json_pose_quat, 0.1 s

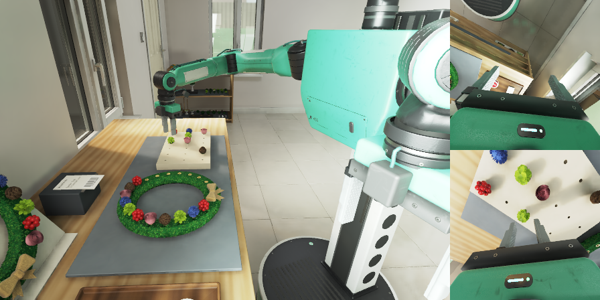R 539 -481 94, 0 0 -100, -50 87 0, 39. L 416 401 253, 0 0 -100, 0 100 0, 110. Base. Camera 677 544 485, -32 -84 -43, -94 35 1
{"right": {"position": [0.539, -0.481, 0.094], "rotation": [0.000, 0.259, -0.966, 0.000], "gripper": 0.039}, "left": {"position": [0.416, 0.401, 0.253], "rotation": [0.001, 0.000, -1.000, -0.001], "gripper": 0.110}, "base": [0.000, 0.000, 0.000]}

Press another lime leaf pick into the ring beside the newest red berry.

{"right": {"position": [0.536, -0.487, 0.069], "rotation": [0.001, 0.255, -0.967, 0.000]}, "left": {"position": [0.417, 0.401, 0.253]}}
